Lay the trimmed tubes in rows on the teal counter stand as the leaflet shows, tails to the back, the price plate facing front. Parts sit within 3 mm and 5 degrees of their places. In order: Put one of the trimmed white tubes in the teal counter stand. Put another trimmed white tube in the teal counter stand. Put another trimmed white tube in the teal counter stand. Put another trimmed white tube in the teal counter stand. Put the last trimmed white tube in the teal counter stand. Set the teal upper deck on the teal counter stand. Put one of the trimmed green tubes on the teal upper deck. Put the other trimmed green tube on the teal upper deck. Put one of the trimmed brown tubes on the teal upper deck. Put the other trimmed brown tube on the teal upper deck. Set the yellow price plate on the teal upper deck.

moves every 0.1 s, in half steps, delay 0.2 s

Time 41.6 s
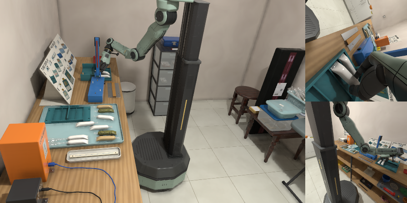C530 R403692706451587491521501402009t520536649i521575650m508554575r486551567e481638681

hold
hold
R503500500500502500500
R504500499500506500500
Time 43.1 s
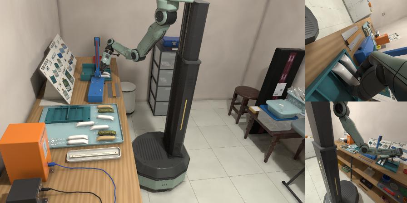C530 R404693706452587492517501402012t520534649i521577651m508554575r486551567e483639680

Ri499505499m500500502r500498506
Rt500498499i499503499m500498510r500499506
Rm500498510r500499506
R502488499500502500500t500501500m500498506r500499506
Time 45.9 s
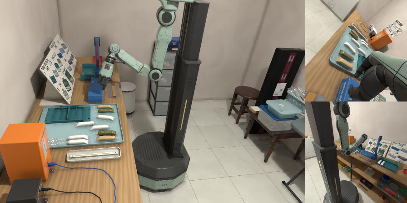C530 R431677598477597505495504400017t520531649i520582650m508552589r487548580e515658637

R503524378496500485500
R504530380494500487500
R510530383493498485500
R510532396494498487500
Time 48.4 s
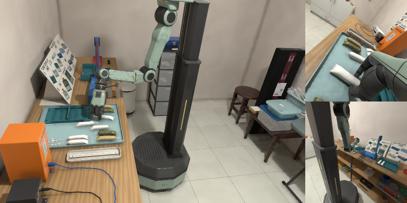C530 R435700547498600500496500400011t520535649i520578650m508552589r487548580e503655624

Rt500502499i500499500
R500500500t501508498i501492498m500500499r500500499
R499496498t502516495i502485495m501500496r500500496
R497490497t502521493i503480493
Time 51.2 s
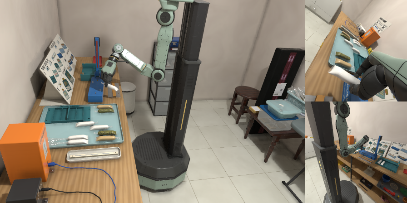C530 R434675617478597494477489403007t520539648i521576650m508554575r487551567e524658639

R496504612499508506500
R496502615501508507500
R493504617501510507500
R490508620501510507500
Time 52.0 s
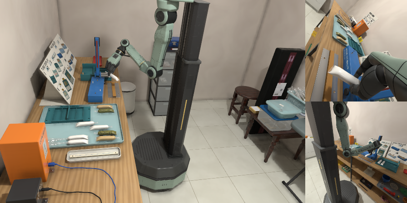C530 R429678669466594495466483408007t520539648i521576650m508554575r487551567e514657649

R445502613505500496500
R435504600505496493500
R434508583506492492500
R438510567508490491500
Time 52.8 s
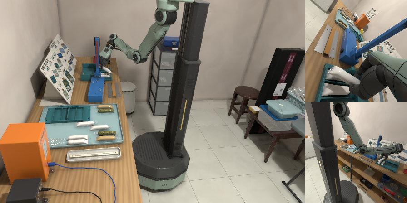C530 R406682707475597496476490404007t520539648i521576650m508554575r487551567e483639681

R476510530508470494500
R480510527509464495500
R489512522510460497500t504519494
R496518514509466498500
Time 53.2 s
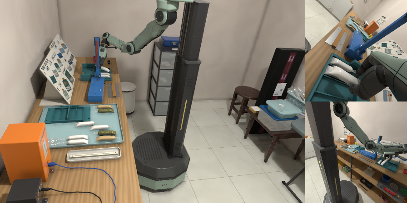C530 R401685715480598496500496400007t520539648i521576650m508554575r487551567e469624690

R498524507507480499500
R500520503504490499500
hold
R500500500
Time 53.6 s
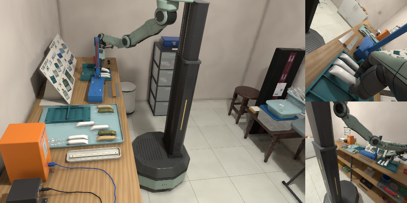C530 R400690717482598496518500402008t521538648i521576650m508554575r487551567e463616693

hold
hold
R502504499
R503510497501496502500
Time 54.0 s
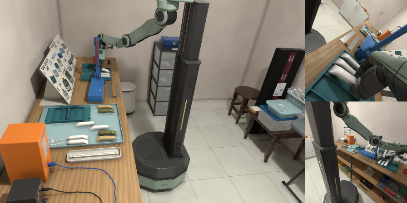C530 R400690717482598497519500402008t521538648i521576650m508554575r487551567e463616693

R500512497
R499510498501496502500
hold
R500502500
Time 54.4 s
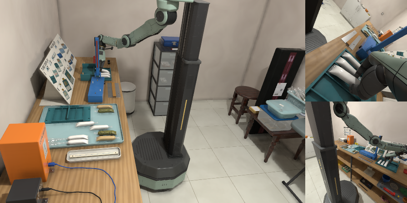C530 R400692716481598497521501402008t521538648i521576650m508554575r487551567e462616692

hold
hold
Rt501519494
R503500500
R504502499
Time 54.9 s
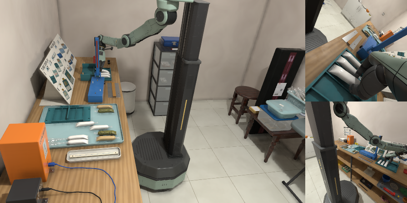C530 R400693716481598497521501402008t521538648i521576650m508554575r487551567e462616692

R503502500
hold
hold
hold
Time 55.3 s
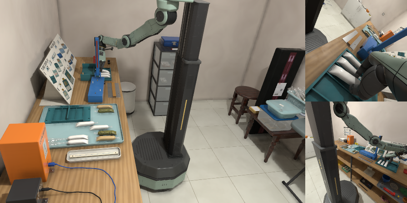C530 R401693716481598497521501402008t520539648i521576650m508554575r487551567e463617692

Rt501510497i501490497
Rt499500500i500499500
Rt500499500i500501500
hold
Rt501500500i500501500
Rt500499500
Rt500496500i499504500
hold
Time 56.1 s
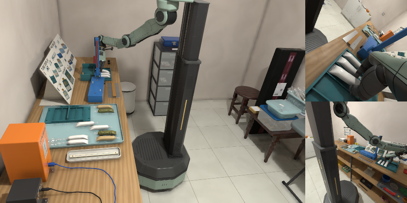C530 R401693716481598497521501402011t520536649i521578650m508554575r487551567e463617692

Rt500497500i500502500m500499502r500499502
Rm500499507r500498506
R502492499500506500500t500499500r500499506
R504480499501514502500m500499505r500499507
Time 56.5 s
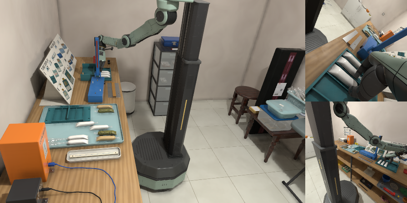C530 R401693716481598497521501402016t520532649i520581650m508553578r487550570e463617692

R506472498504520502500m500500503r500499506
R509474495507522502500m500500503r500499505
R518484493510522502500
R525490492511520501500m500500503
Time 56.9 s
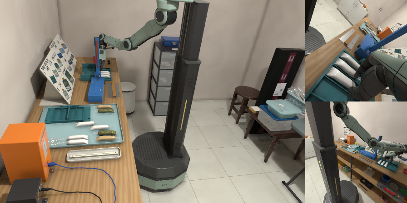C530 R402688716480598502510504401016t520532649i520582650m508553583r487549577e469626688

R528492493513520500500r500500501
R525492492514522501500m499500503
R529496491517524502500m499500503
R538498487522528498500
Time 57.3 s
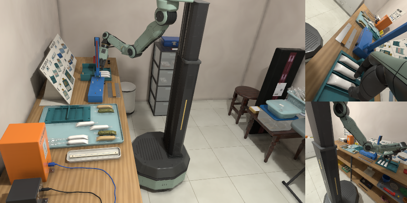C530 R407686716480597515494514401016t520532649i520582650m508553587r487549579e479637680

R544500484526530497500
R546506483526528497500
R544514484525528495500
R531522490519520495500
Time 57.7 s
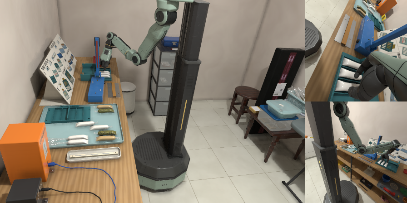C530 R416685714486593535473531409016t520532649i521582650m508552589r487549580e490647668

R515526493512508495500
R506520498506502498500
hold
hold
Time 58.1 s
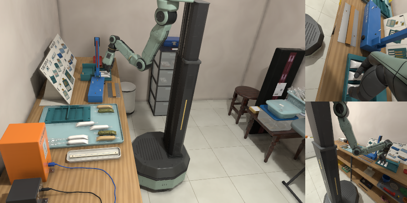C530 R422690712494588548463542417016t520532649i521582650m508552589r487549580e496651662

Rt500501500i500498500
Rt500504500i500495500
Rt500505500i500494500
Rt499505500i500494500
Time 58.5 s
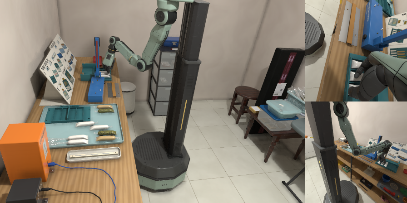C530 R422690712494588548463543417014t520533649i521580650m508552589r487549580e496651662

Rt500504500i501494500
Rt500502500i500498500
Rt500506498i501493498m500500499r500500499
Rt500501500i500499500m500500501r500499500
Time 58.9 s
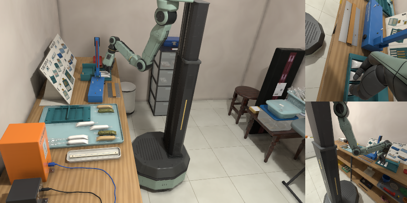C530 R422690712494588548463543417005t520538649i521573651m508552589r487549580e496651662

Rt500503499i500496499m501500500r500500499
Rt501508498i501492497m500500497r500500497
Rt500500501i500502500m500500501r500500501
Rm500500501
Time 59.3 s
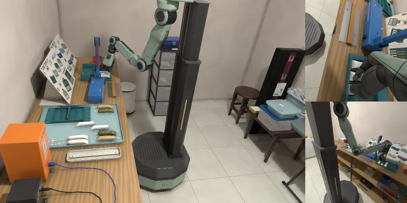C530 R422690712494588548463543417000t520543647i522567649m508553588r487548578e496651662

Rr500500502
hold
R499508498
R496516498
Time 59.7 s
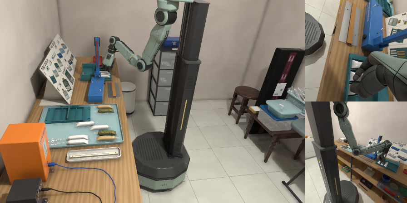C530 R422690712494588548463543417002t519541649i522572650m508553590r487548580e496651662

R496514498
R499506498
hold
hold
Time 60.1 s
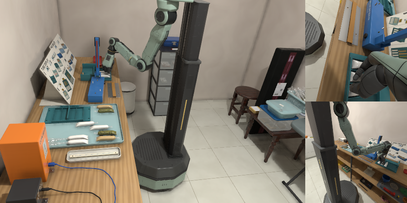C530 R422693712494588548463543417002t519541649i522572650m508553590r487548580e496651661

R499498498
R496496498
hold
hold
hold
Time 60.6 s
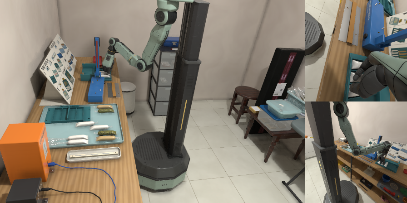C530 R421692712494588548463543417002t519541649i522572650m508553590r487548580e496651661

R499500498
hold
R497498500
hold
R500500500
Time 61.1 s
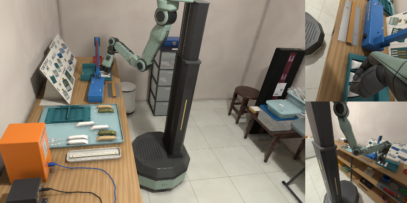C530 R421692712494588548463543417002t519541649i522572650m508553590r487548580e495651661

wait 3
R497500500
R496498498
R497498500
hold
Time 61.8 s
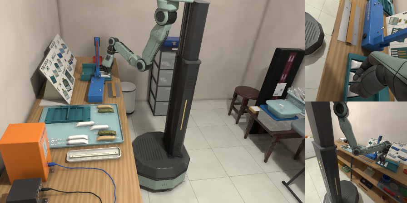C530 R420692711494588548463543417002t519541649i522572650m508553590r487548580e495651661

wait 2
R499500498
R497500500
R497500500
hold
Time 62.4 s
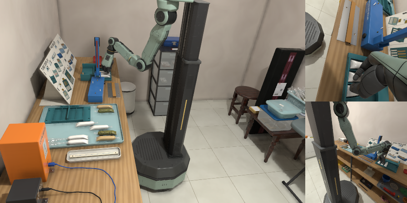C530 R420692711494588548463543417002t519541649i522572650m508553590r487548580e495651661

hold
hold
R497500500i499501501
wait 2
Ri500501500
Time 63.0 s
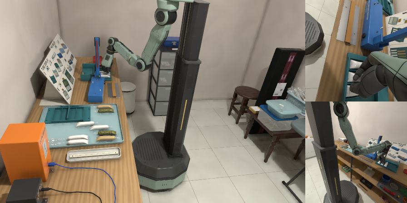C530 R419692711494588548463543417002t519541649i521571650m508553590r487548580e494651662

hold
R500496500
R500480497
R504464489498498501500
R516464466497494505500
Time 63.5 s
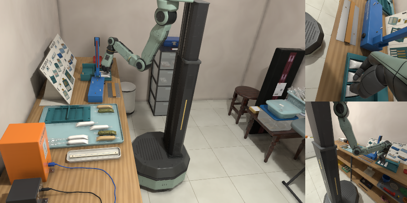C530 R419690711494588548463543417003t519541649i521572650m508553590r487548580e494651662

R528474440492490509500
R538486414490486510500
R540494397489484509500
R531498386489486506500
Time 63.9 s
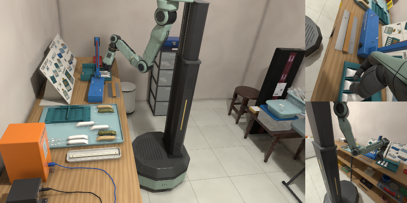C530 R426684696483589542468535412003t519541649i521572650m508553590r487548580e501654656

R524500384490488503500
R518500384488488502500
R518500384489488499500
R520500383489490496500
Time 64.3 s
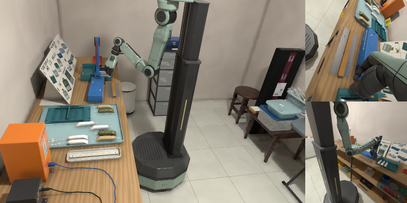C530 R430683673478591535475529408003t519541649i521572650m508553590r487548580e513657645

R518500381489490493500
R517502379489488493500
R514504379489488493500
R514502382489490493500
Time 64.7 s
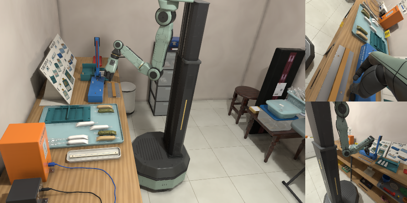C530 R434683646479594527484524404003t519541649i521572650m508553590r487548580e520658640

R513498383488490495500
R516498381488488495500
R516498378489488493500
R514498379489490493500
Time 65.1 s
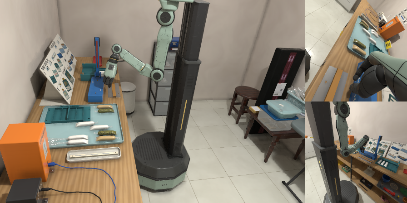C530 R437683620481596520492519402003t519541649i521572650m508553590r487548580e522658638

R511500382489490493500
R513502383489490493500
R513504383491490495500
R513506383492490494500
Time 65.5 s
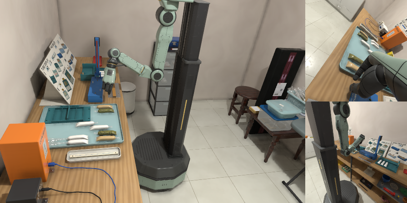C530 R440683593485598514501514401003t519541649i521572650m508553590r487548580e518658637

R508504381491490492500
R506502381489490493500
R505502384491490492500
R504502382492490494500
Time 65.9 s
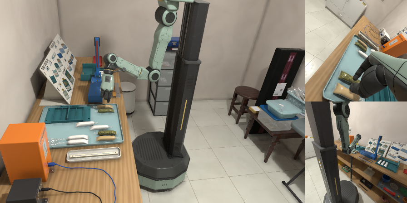C530 R442684567489599508509509401003t519541649i521572650m508553590r487548580e510657630

R503502378492492494500
R502506377491492492500
R502510379492492494500
R503514394493492495500
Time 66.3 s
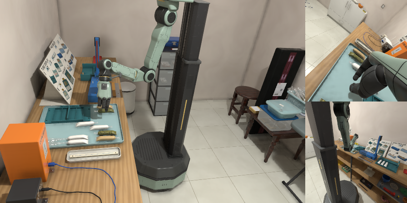C530 R443685541495600504516505401003t519541649i521572650m508553590r487548580e499653618

R504520417493494495500
R503526451493496498500
R503528479
R503518495
